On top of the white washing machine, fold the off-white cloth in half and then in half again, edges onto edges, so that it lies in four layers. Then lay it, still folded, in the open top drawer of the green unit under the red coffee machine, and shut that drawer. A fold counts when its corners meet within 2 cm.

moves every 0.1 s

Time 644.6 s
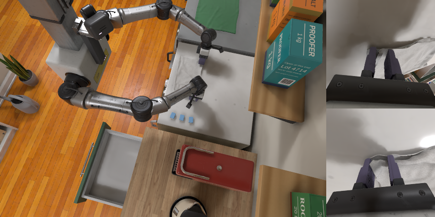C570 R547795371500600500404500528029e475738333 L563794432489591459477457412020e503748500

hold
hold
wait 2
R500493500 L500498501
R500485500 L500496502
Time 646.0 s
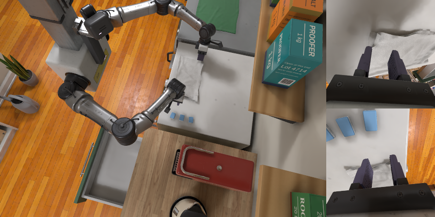C570 R513778358501600500404501527037e456724300 L559785436492595469478468408035e501742504

R436488475500499501500e457489457 L479495505515500496500
R435488475500499501503e454493459 L478495505516500496500
R436488475e452495463 L480497504514499498500
R438488476e451497467 L483497503512499498500
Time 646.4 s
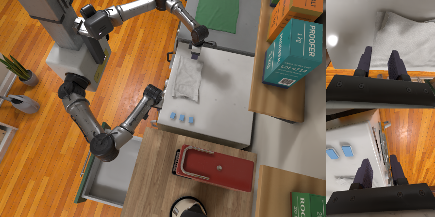C570 R486773347501600500403501525037e436720282 L550783438498600491477490403035e500736506

R450491481500499501500e459499475 L488498502509500498500
R465494487 L493498501505500499500
R482497493 L497499501
L499499501501500500500
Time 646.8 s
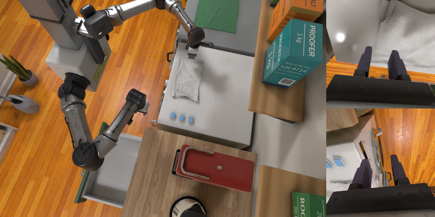C570 R469770341501600500403501525040e422720274 L547782439500600499478499403035e500734506

hold
hold
R500500500 L505503495500500501491
L511507490501500501481
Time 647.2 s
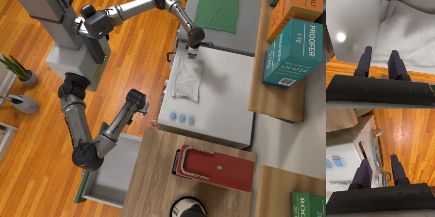C570 R469770341500600500403500525040e422720274 L547783438500600500478500403035e500734505

L519511483502500500500
L525514478502500499479
L525516478
L522516481501500500500
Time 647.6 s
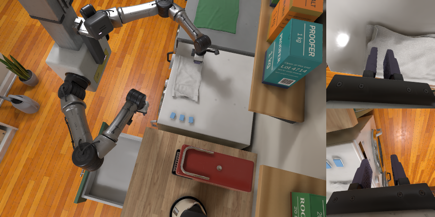C570 R469770341500600499403500525040e422720274 L557788430500600502478502403014e505737492

L515515488
L508514494501500499500e502503488
L503513498
L501511500
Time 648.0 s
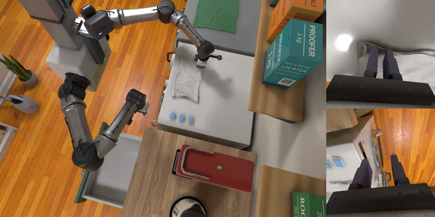C570 R469770341500600500403500525040e422721274 L561795426500600504478504403014e506740485

L500509500
L500506500500500500508
L500503502
L500503504500500500517
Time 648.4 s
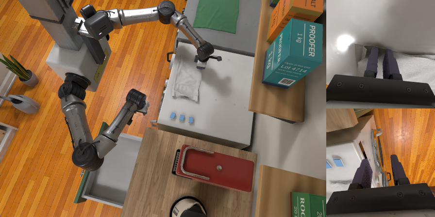C570 R469770341500600500403500525040e422720274 L561797426500600504478504403014e506741485

R499500500 L500503505
L500503506500500500522
L500503505
L500503504
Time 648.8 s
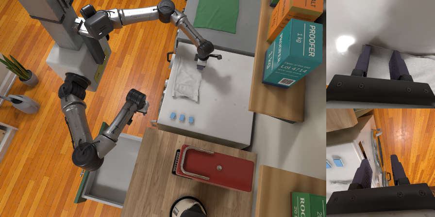C570 R469770341500600500403500525040e422720274 L562797429501600503478503403040e506741487

L500504503
hold
hold
L499505502
hold
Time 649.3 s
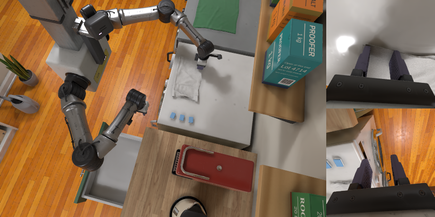C570 R469770341500600500403500525040e422720274 L562797429501600502478503403041e506741487

hold
L499499502
L498492502501500501496
L493484504
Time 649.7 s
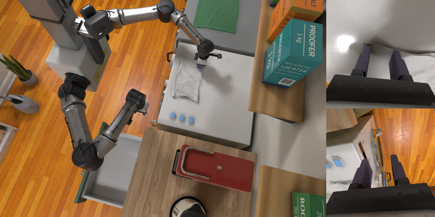C570 R469770341500600500403500525040e422721274 L561795430500600503477503403041e506741488

L486478508500500500493
L476479515499500500500
L469484519498500501500e489489536
L472489516498500501500e489491531
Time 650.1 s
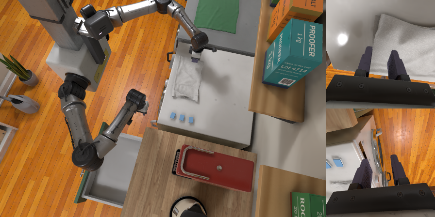C570 R469770341500600500403500525040e422720274 L551786436500600501477501403034e503736499

L480493511
L490496505499500501500
L497498501499500501503
hold
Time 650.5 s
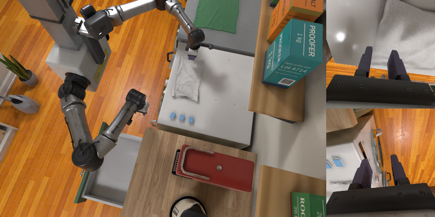C570 R469770341500600500403500525040e422720274 L547785438500600500477500403034e500735505

hold
hold
hold
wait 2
L500506500499500500500
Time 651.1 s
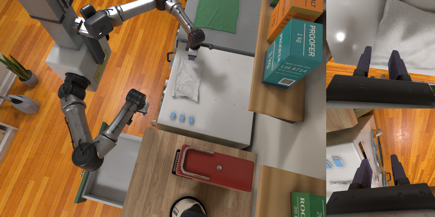C570 R469770341500600500403500525040e422720274 L547785438499600500477500403037e500735505

L500513500498500500500
L501520500497500500500
L501524500496500500500
L501521500
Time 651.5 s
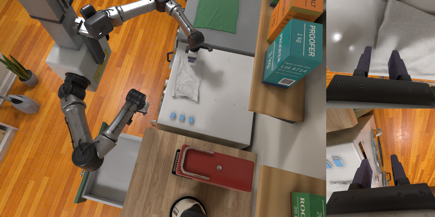C570 R469770341500600500403500525040e422720274 L547793438499600495477495403037e500739506

L501515500
L501509500
L500506500499500500488
L499502498
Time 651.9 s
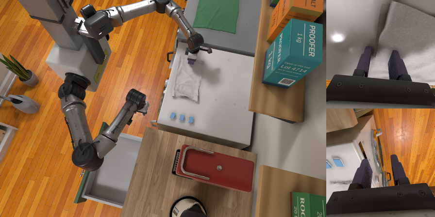C570 R469770341500600500403500525040e422720274 L548797438499600494478494403037e500742507

L498503495500500501476
L498503491
L497502489
L497502493499500500490
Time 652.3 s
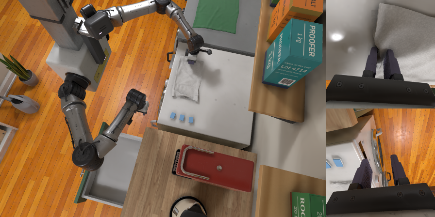C570 R469770341500600500403500525040e422720274 L547797436499600495478494403017e501742505

L498503498500500500493
L499503500500500500494
hold
hold
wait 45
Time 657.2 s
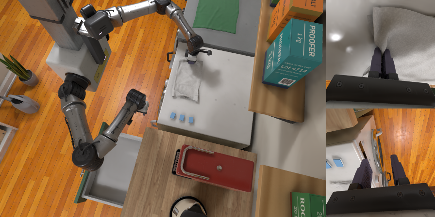C570 R469770341500600500403500525040e422720274 L547797435499600494478494403005e501742504

L499500500501500500500e500494499
L499495499502500500500e501493497
L499487496503500499500e502490494
L499477492505500499500
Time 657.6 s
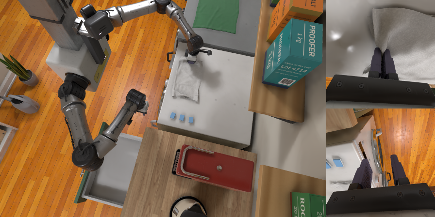C570 R469770341500600500403500525040e422721274 L546796434499600496478496403005e501739503

L498470487507500499500
L496467482508500498500
L494467477509500498500
L494469472510500498500
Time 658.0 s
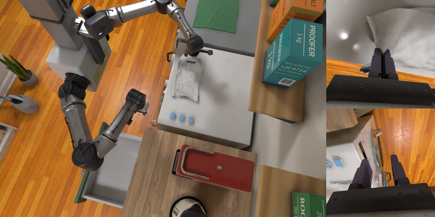C570 R469770341500600500403500525040e422720274 L545781427502600508478508403005e504731494

L494474467512500498500
L492480464513500497500e504481453
L492486468511500497500e502484457
L495490477508500498500
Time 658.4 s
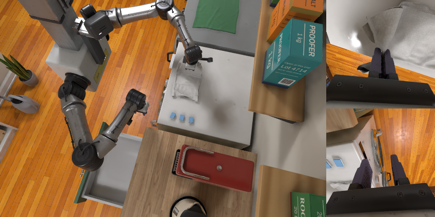C570 R469770341500600499403500525040e422720274 L542772414506597523478524405005e505723475

L497495487
hold
L500499499501500500500
hold
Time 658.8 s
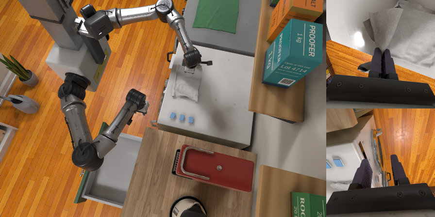C570 R469770341500600500403500525040e422720274 L541770409506595529479530407004e505722470

hold
hold
hold
hold
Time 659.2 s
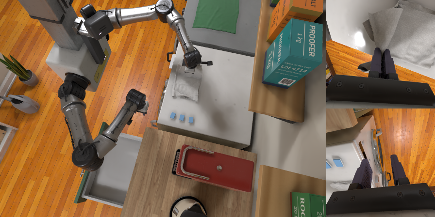C570 R469770341500600500403500525040e422720274 L541770409506595529479530407004e505722470

hold
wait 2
L498502493501500499500
L497505484504500499500
L494508472507500498500
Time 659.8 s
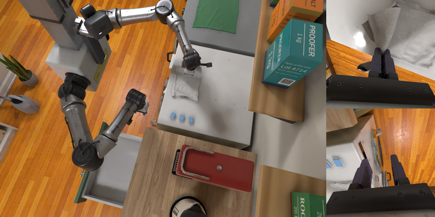C570 R469770341500600500403500525040e422720274 L540771406507595532479532408004e505723466

L492510464510500498500e495502452
L491513461511500498500e490497444
L492515463511500497500e488502443
L493519467510501497500e488512450
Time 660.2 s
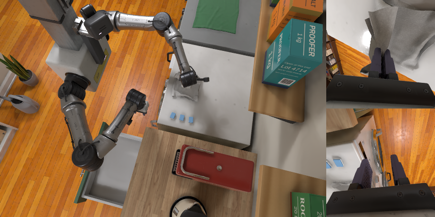C570 R469770341500600499403500525040e422720274 L536776390510588546481547414004e501723444

L493524471509501498500e487518456
L494524476507500498500
L496521480505500498500
L497517485
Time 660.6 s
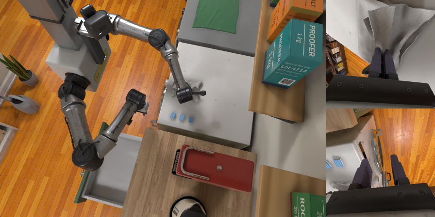C570 R469770341500600499403500525040e422720274 L534786379513582555482557420004e496732427

L498514489501500500500
L499510493
L499507495500500500521
L500503498
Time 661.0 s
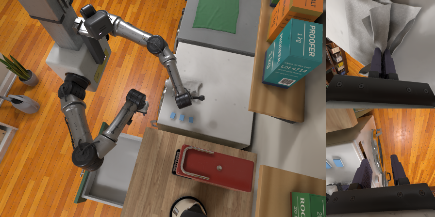C570 R469770341500600499403500525040e422720274 L533791375513582556482557420004e494736422

hold
hold
hold
hold
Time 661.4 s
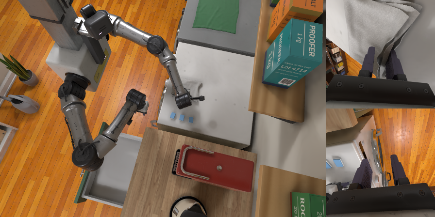C570 R469770341500600500403500525040e422720274 L533791375513582556482557420025e494736422

hold
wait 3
L499496496498500500500
L498490491494500501500
L497482487490500502500
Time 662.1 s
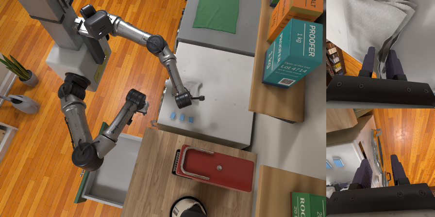C570 R469770341500600500403500525040e422720274 L532788373512585551481552417025e494735422

L497475487485500503506
L498469496480500504500
L499467509478499505517e518475549
L498474530482495504500e520478563
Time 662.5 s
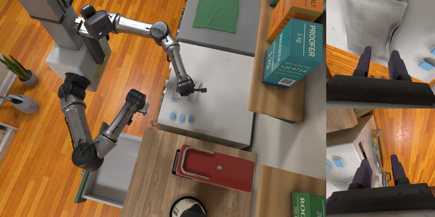C570 R469770341500600500403500525040e422720274 L531775373506597525480526405041e499726435

R501500502 L495484547487492502516e518484574
R508501507 L493493558492491501500e513490576
R518502514 L491497563495490501513e507496575
R531503524 L492498566496489501500e501497574
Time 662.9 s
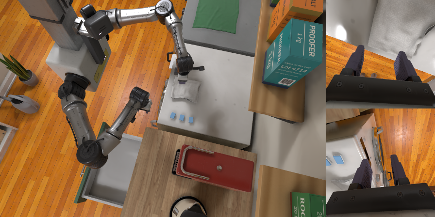C570 R475770345500600500403500525040e427720277 L528772398503599514493514401064e505722466

R541505533500499500500 L492498566496489501513e495498572
R547506538 L492499566496490501500e490502570
R549505539 L492499566496490500512e484503570
R549505538 L492499566496489500500e479503567
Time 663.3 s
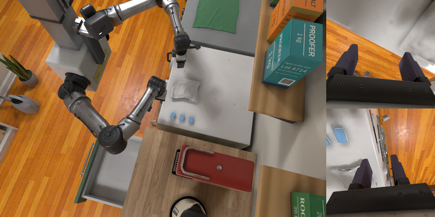C570 R493772359500600500403500524040e447719292 L526771423502600508507508401084e501721497

R549505538500499500500 L492499566496489501510e474506565
R548507537 L492499565496490501500e470509562
R547508535 L492499561496490500500e467509556
R545510530 L493499547497492500500
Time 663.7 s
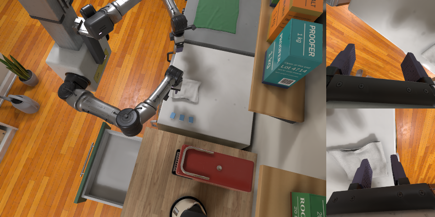C570 R516776377499600500403499523040e463721311 L522770453501600501524501403094e488725524

R542511525 L495500531498495501500
R541513521 L498499515
R538513518
R530511514
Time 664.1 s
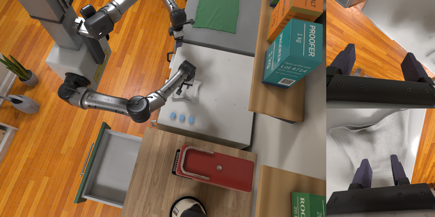C570 R533781386499600500403499523040e473728329 L521770459500600500526500404094e483727531

R520507509e507506522
R510504503e502500510
hold
hold
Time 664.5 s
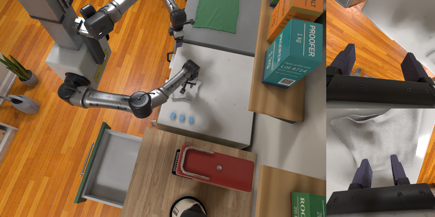C570 R537783387499600500403500523040e475729335 L521770459500600500526500404094e483726531

hold
R499506498
R497513496
R495521493501500500500
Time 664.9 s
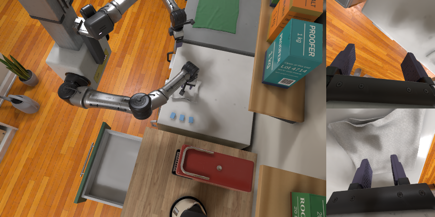C570 R536785387500600500403500523040e474730334 L522770459500600500526500404094e483726531

R495524493
R497522495
R499517498
R500511499
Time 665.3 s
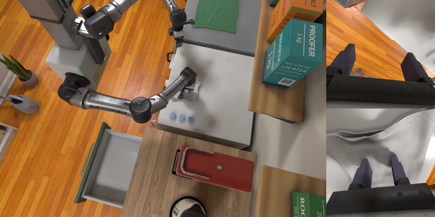C570 R535795385500600501403500523040e474736331 L521770459500600500526500404094e483726531

R499508500
R496504500
R492501501
R487500502e497495492
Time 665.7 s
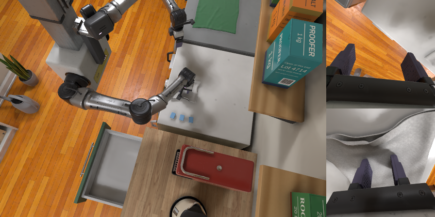C570 R532796385500600501403500523040e474736329 L522770459500600500526500404094e483726531

R482500503e497494491
R480500503500500500500e496495489
R480500503e496495490
R480500503e497495492
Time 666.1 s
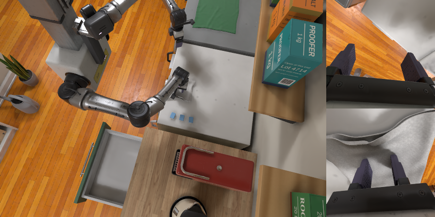C570 R524796386500600500403500523040e472734325 L521770459500600500526500404094e483726531

R481500503
R485500502 L500500500
R489501502
hold
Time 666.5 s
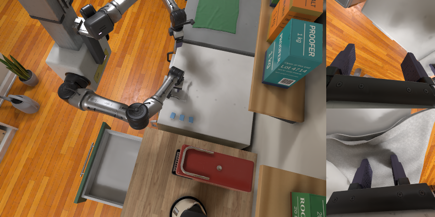C570 R518796387500600501403500523040e471733322 L521770459500600500526500404094e483726531

hold
R500500500
hold
R500499500
R500494500
R499488500500500499505
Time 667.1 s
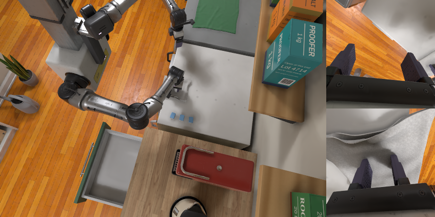C570 R518795387500600501403500523040e471732322 L521770459500600500526500404094e483726531

R498480500499500498500
R495475501498500495513
R488479503497501487500e492474493
R481487504495501479521
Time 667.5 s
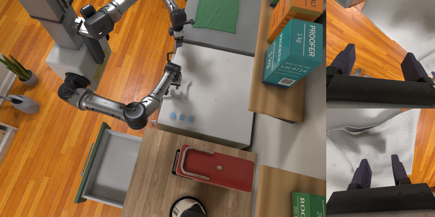C570 R516787388507600498403507523043e469725320 L522770459500600500526500404094e483726531

R476492504494500475500
R474494505494500473508
R474496505494501472500
R476499505494501472500
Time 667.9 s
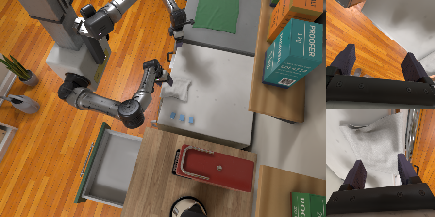C570 R506784389544589489413545521065e466715320 L521770459500600500526500404094e483726531

R480506505493501473500
R484512504493501473500
R487516504493500472500
R488517504494500473500
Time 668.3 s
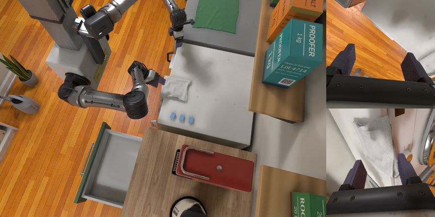C570 R497788391579558480444582514065e471717333 L521770459500600500526500404094e483726531

R490513503496500479500
R493509502497500486500
R497504501498500493500
hold
